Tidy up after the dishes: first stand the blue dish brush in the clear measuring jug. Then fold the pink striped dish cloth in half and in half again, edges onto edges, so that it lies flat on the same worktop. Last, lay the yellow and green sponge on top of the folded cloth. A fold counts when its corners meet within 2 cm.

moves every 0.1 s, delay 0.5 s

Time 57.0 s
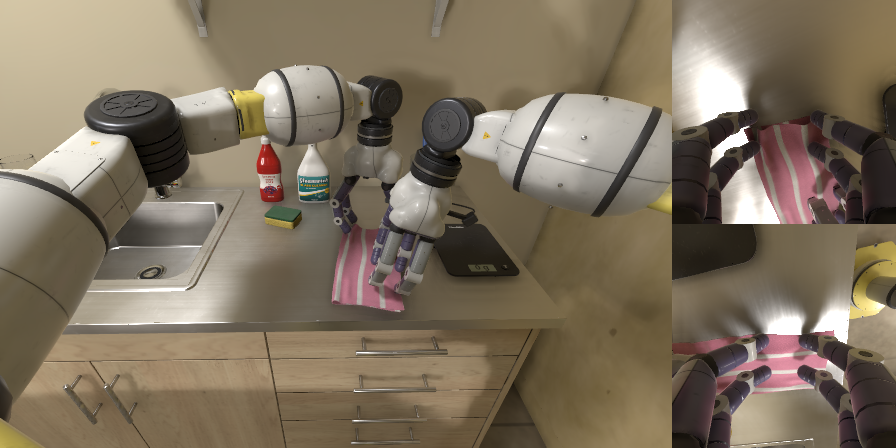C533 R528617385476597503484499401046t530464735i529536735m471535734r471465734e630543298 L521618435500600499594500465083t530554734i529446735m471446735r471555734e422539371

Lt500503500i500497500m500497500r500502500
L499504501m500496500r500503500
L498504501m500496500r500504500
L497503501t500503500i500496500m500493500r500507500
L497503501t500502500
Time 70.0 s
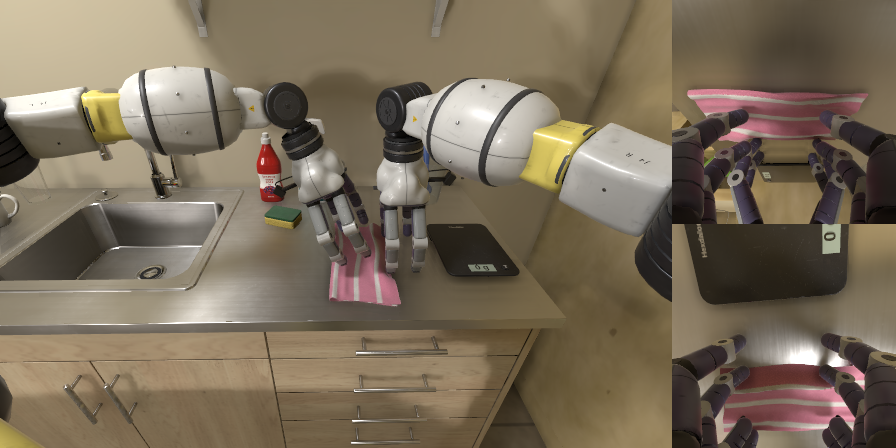C533 R539618410508600500496500400119t530428734i529572735m471574735r471426735e591541308 L508610409543590498503501600114t529570735i529430734m471430734r471570734e365536362

R496499500
R497501500
R497503500
R498504500
R500504500
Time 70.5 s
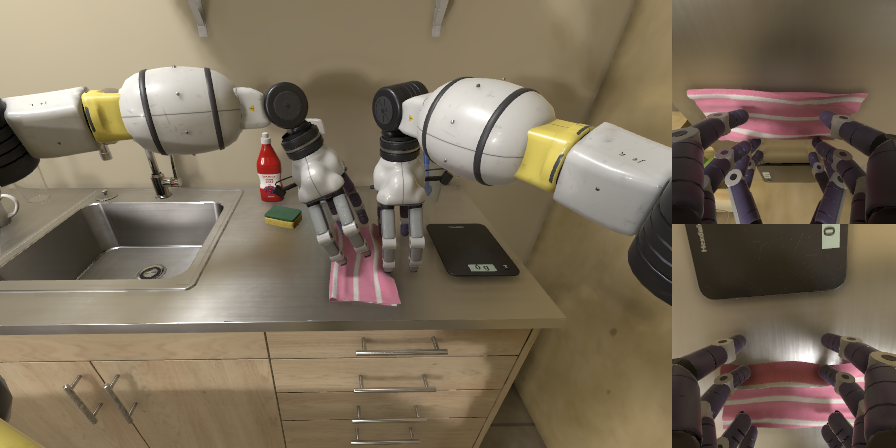C533 R537618410508600500496500400119t530428734i529572735m471573735r471428734e589541308 L509610409543590498503501600114t529570735i529430734m471430734r471570734e365535362

hold
Rr500500501
hold
Rr500499501
R500503500m500499500
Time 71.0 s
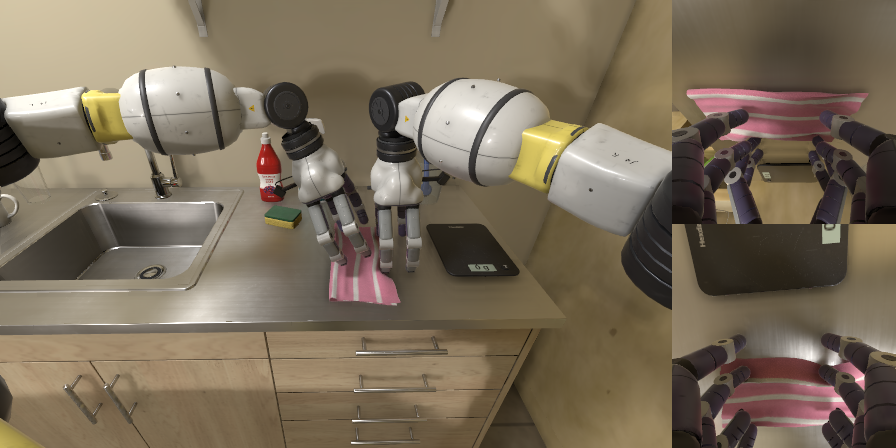C533 R536618410508600500496500400119t530428734i529572735m471573734r471428734e587541308 L509610409543590498503501600114t529570735i529430734m471430734r471570734e365536362

R500502499502500499500
R500500499504501499500
R502499498504503500500
R503500498503506500500m500499501
R505501498502508500500r500501500
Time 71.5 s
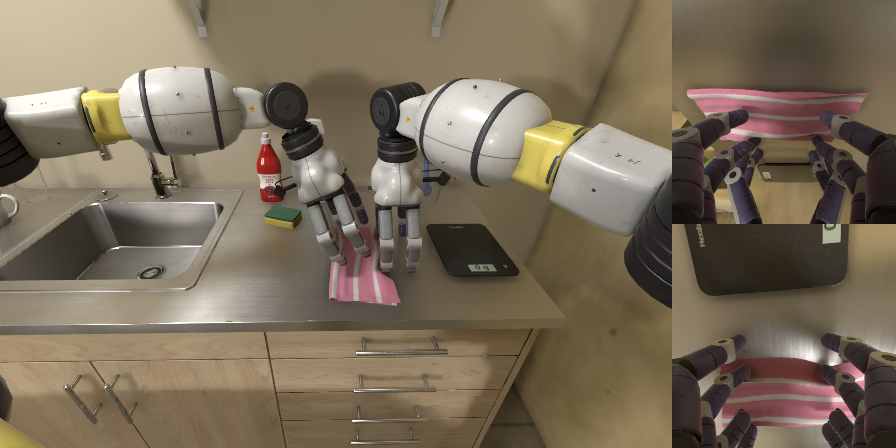C533 R536618410508600500496500400119t530428734i529572735m471573734r471428734e588541308 L508610409543590498503501600114t529570735i529430734m471430734r471570734e365536362

R506501497501510500500
R506502497501510500500
R504502498500508499500
R502502500
hold
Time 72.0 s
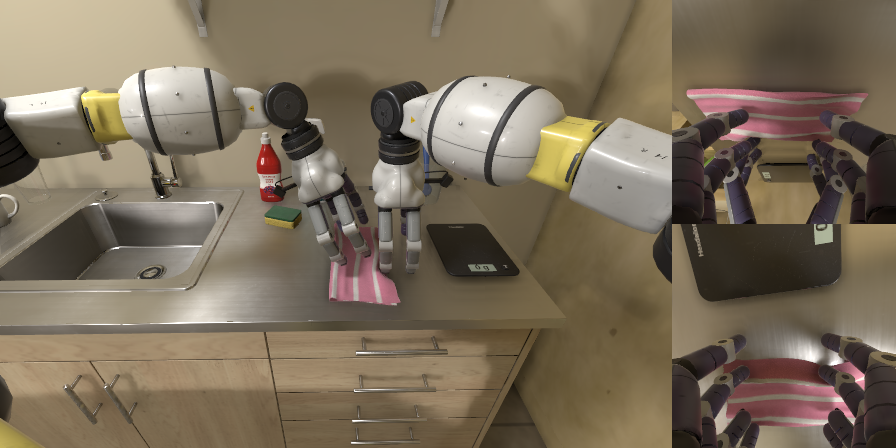C533 R537617409509600504490505401119t530428734i529572735m471573734r471427735e594539307 L508610409543590498503501600114t529570735i529430734m471430734r471570734e365536362

hold
R500502500
hold
Lt500494500i500506500m500506500r500494500
R501501500501500500500 L498500500500500498500t500488500i500512500m500512500r500488500
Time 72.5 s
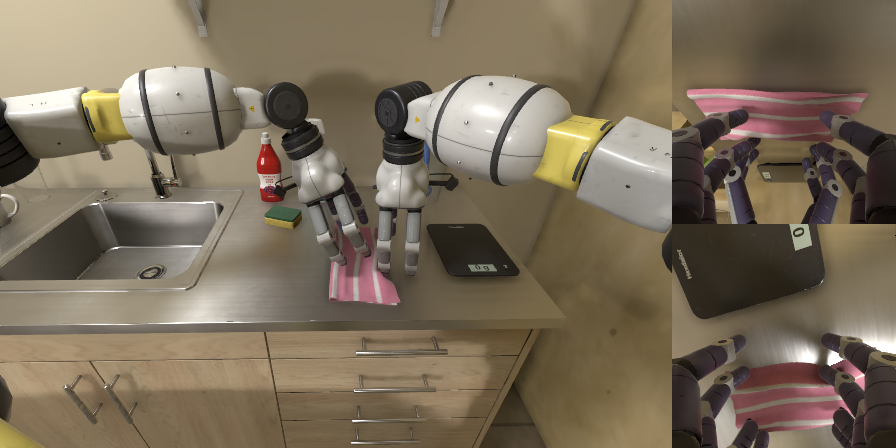C533 R539617408509600503478505403119t530428734i529572735m471573735r471427735e596538307 L509610409543590498503501600114t529570735i529430734m471430734r471570734e365536362

R501499500 L495500500500500496500t500488500i500512500m500512500r500488500
R501497500501499501500 L491500501500501492500t500488500i500512500m500512500r500488500
R501494500501498502500 L488500501499502488500t500488500i500512500m500512500r500488500
R501490501500497504500 L486501501499501486500t500488500i500512500m500512500r500488500
R499488501499496506500m500501500 L486501501499501486500t500488500i500512500m500512500r500488500
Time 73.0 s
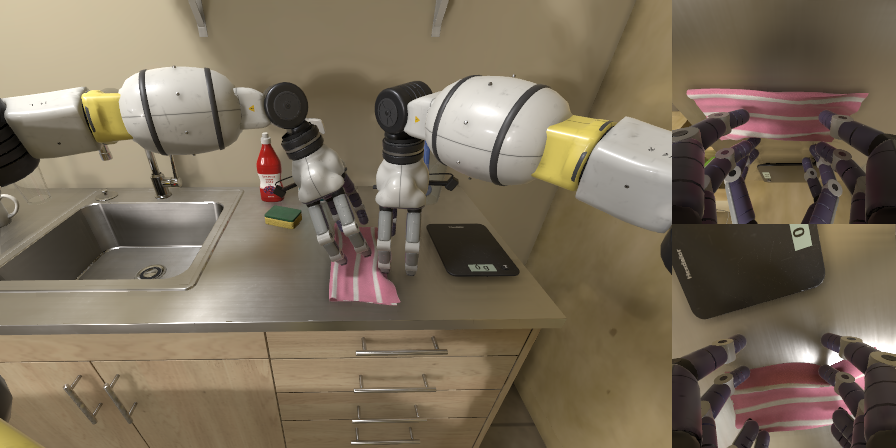C533 R539617408509600503478505403119t530428734i529572735m471573735r471427735e595538307 L509610409543590498503501600107t529566735i529433734m471433734r471567734e365536362

R495492502499495507500 L490500500499501489500t500488500i500512500m500512500r500488500
R491496503499495507500 L493500501499501493500t500489500i500512500m500512500r500488500
R489500503499496507500 Lt500495500i500505500m500505500r500495500
R488502502500496506500 Lt500497500i500505500m500505500r500495500
R489502502500496506500 Lt500498499m500502499r500498499
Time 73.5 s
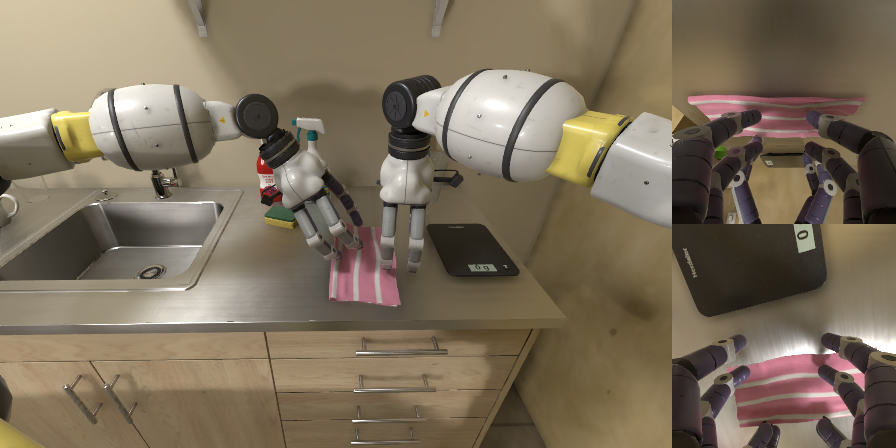C533 R539614408505600504481505402119t530428734i529572735m471572735r471427735e599537306 L504610409558581497505500600067t529545735i529453735m471453734r471547735e353544357

R488502503500496506500 Li500503499m500502499r500497499
R488503503500496506500 Lt500499500m500501500
R488503502500496505500 Lt500499500i500502499m500501500r500498500
R490501502500497505500 Li500501500
R492501502500497504500 Lm500501500
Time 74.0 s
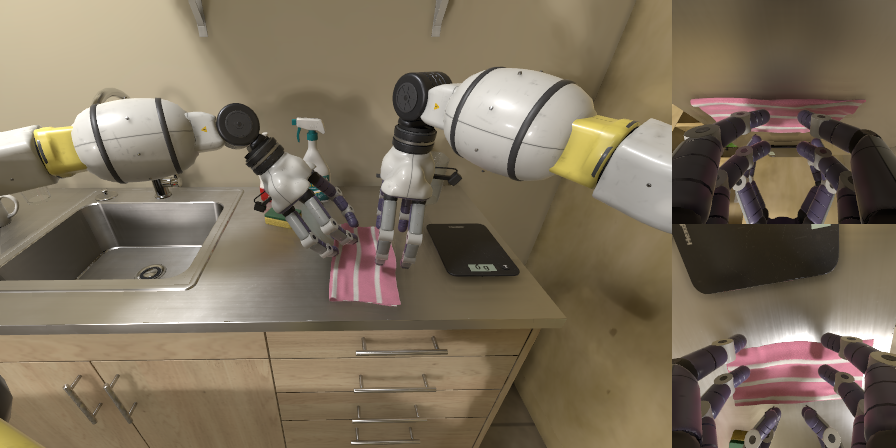C533 R533613409492600502490501401119t530428734i529572735m471573735r471427735e600540306 L502609409565576496506500600042t529533735i529466735m471466734r471534735e345550354

R495502501500498503500 Li500500501
R497501500 Lm500501500
R499500500 Lt500499500i500501500m500501500
Lr500499500
Lt500501501i500500501m500500501r500501501
